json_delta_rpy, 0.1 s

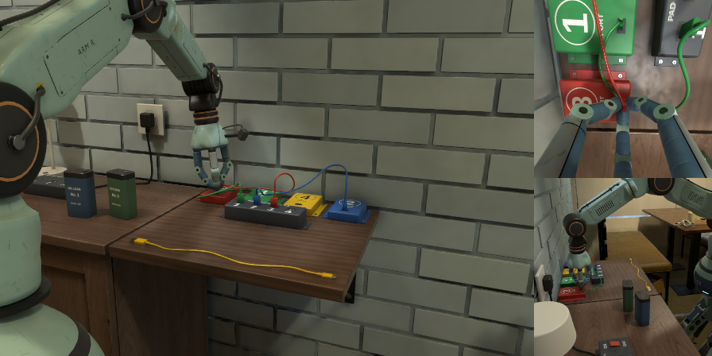R 613 -42 849, -3 -15 -99, -82 57 -6, 2, tips 0 -9 146, 9 7 147, -6 3 146. Base. Camera -418 -411 1159, 94 22 -26, 23 -97 1

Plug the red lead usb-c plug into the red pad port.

{"arm": {"position": {"x": 1.7, "y": 1.8, "z": 0.4}, "grip": 0.00}}
